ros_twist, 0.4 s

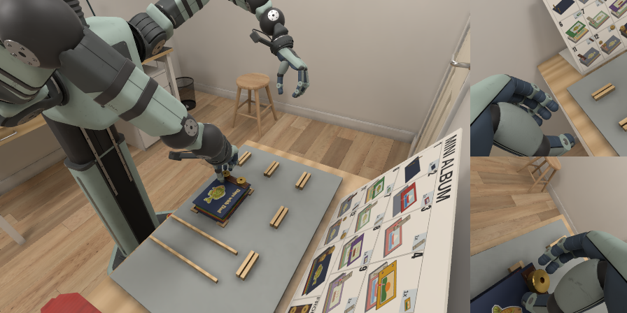R 434 -19 55, 0 0 -100, -13 99 0, 34, tips 12 16 104, 20 62 105, 5 62 105, -8 33 55. L 533 211 193, -7 -42 -91, -99 16 0, 30, tips 13 -18 104, 18 -61 105, 3 -61 105, -11 -61 102. Base. Camera 709 -464 534, -37 68 -63, 91 42 -8

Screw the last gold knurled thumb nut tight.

right_twist: {linear: {x: -0.001, y: -0.001, z: -0.001}, angular: {x: 0.00, y: 0.00, z: 0.00}}
right_gripper: {position: 0.021}
right_thumb: {thumb_x: 0.000, thumb_y: 0.020, thumb_z: 0.000}
right_index: {index_x: 0.000, index_y: -0.020, index_z: 0.000}
right_middle: {middle_x: 0.000, middle_y: -0.022, middle_z: 0.000}
right_ring: {ring_x: 0.000, ring_y: 0.000, ring_z: 0.000}
left_twist: {linear: {x: -0.001, y: -0.001, z: 0.001}, angular: {x: 0.00, y: 0.00, z: 0.00}}
left_gripper: {position: 0.030}
left_thumb: {thumb_x: 0.000, thumb_y: 0.000, thumb_z: 0.000}
left_index: {index_x: 0.000, index_y: 0.000, index_z: 0.000}
left_middle: {middle_x: 0.000, middle_y: 0.000, middle_z: 0.000}
left_ring: {ring_x: 0.000, ring_y: 0.000, ring_z: 0.000}
cmd_vel: {linear: {x: 0.000, y: 0.000}, angular: {z: 0.000}}
